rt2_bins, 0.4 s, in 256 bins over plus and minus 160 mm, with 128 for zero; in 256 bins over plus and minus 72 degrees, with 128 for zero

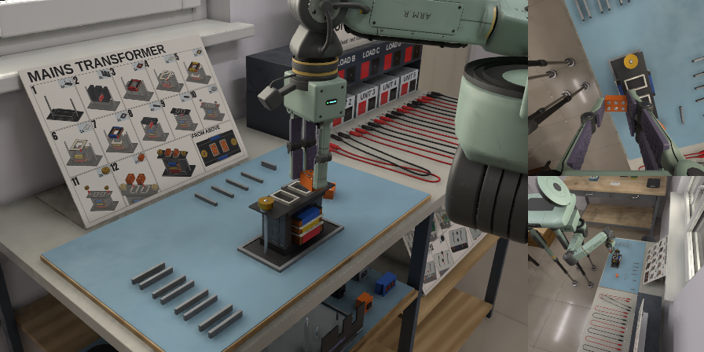R 522 -130 161, -1 0 -100, 89 -46 0, 33. Base. Camera 171 516 512, 50 -74 -44, -83 -56 0

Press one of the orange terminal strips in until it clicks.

0 158 127 113 128 128 158 255 128 128 128
